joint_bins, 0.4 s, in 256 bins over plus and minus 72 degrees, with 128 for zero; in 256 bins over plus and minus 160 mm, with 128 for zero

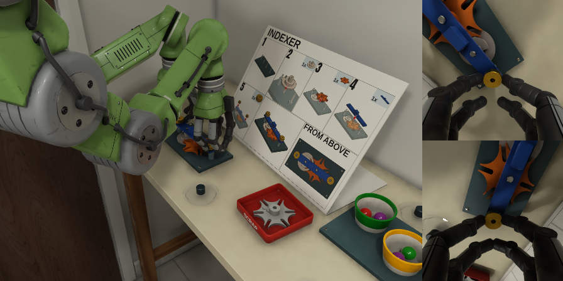R joints -30 14 15 77 125 135 137, 487 18 58, 3 -7 -100, 93 38 0, 19, tips 18 -16 146, 18 19 146, -18 6 142, -18 -5 142. L joints -4 0 20 90 124 133 93, 494 198 59, 9 10 -99, -77 64 0, 22, tips 18 18 147, 18 -20 147, -18 -16 146, -18 15 146. Torso joints 825. Base. Camera 63 -575 569, 47 68 -56, 82 -58 -1

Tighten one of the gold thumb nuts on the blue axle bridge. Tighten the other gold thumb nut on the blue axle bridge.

128 127 128 129 128 128 128 8 128 128 128 128 128 127 128 128 128 128 128 128 130 124 131 128 138 121 83 12 128 116 123 128 142 121 128 144 121 128 112 121 128 128 128 128
